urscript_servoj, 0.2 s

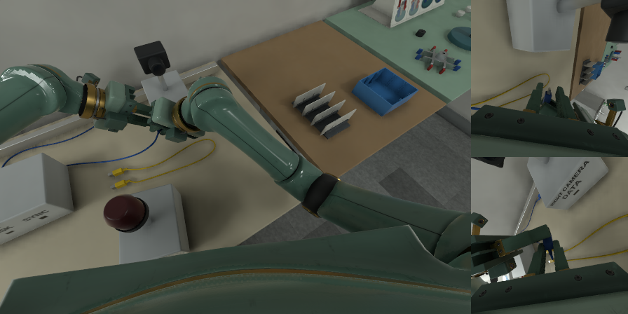R joints 38 -3 -47 105 55 -91 92, 456 144 124, 33 68 -65, 5 -70 -71, 16. L joints 57 56 -57 111 110 -66 67, 486 151 126, 18 -68 -71, 6 -71 70, 26. Torso joints 297. Base. Camera 147 -8 513, 47 -6 -88, -12 -99 0
servoj([0.6714, -0.0507, -0.8223, 1.8333, 0.9682, -1.5921, 1.6038]) # right
rq_move(218) # right
servoj([1.0021, 0.9742, -0.9864, 1.9347, 1.9141, -1.1480, 1.1669]) # left
rq_move(195) # left
set_torso([0.297])
set_base([0.000, 0.000, 0.0000])

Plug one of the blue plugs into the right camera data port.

rq_move(255) # right
servoj([1.0020, 0.9736, -0.9856, 1.9303, 1.9195, -1.1503, 1.1594]) # left
rq_move(198) # left
set_base([0.000, 0.000, -0.0001])
